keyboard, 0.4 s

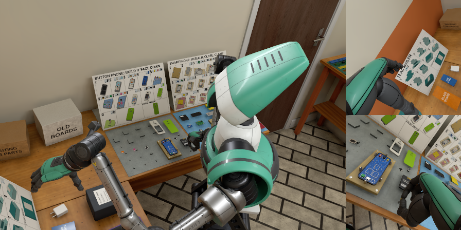R 228 1248 1217, -9 100 -2, -43 -2 90, 0, tips 18 37 107, 19 53 108, 7 45 63, -10 41 57, -22 41 51. L -243 806 601, 0 100 0, 100 0 -9, 96, tips 15 12 123, 21 -106 124, 4 -106 125, -13 -107 122, -28 -104 102. Base. Camera 2098, 7 64 76, 99 -11 0

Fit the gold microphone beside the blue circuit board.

R> a54 r8 s18 ring 0 2 -1 little 0 1 -1
